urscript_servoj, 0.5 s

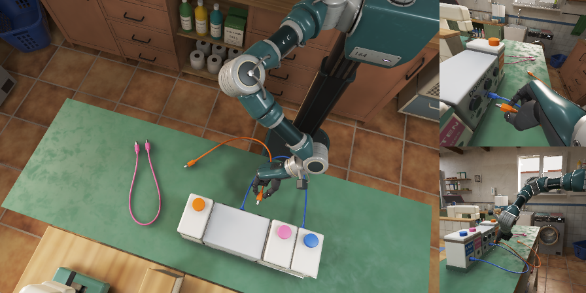R joints 90 32 -123 105 -129 95 8, 545 -190 986, 49 -5 -87, -8 -100 0, 4, tips 17 33 124, 17 60 126, 7 45 62, -10 43 56, -22 42 51. Torso joints 828. Base. Camera 815 -252 1945, -37 -11 -92, -30 96 0
servoj([1.5785, 0.5613, -2.1483, 1.8408, -2.2480, 1.6633, 0.1406])
rq_move(243)
set_thumb([0.017, 0.033, 0.124])
set_index([0.017, 0.060, 0.126])
set_middle([0.007, 0.045, 0.062])
set_ring([-0.010, 0.043, 0.056])
set_little([-0.022, 0.042, 0.051])
set_torso([0.828])
set_base([0.000, 0.000, 0.0000])

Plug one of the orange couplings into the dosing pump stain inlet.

servoj([1.5072, 0.5048, -2.1716, 1.7328, -2.3110, 1.5711, 0.0956])
rq_move(255)
set_thumb([0.021, 0.066, 0.109])
set_index([0.022, 0.028, 0.109])
set_ring([-0.010, 0.043, 0.055])
set_little([-0.021, 0.041, 0.051])
set_base([0.000, 0.000, -0.0004])
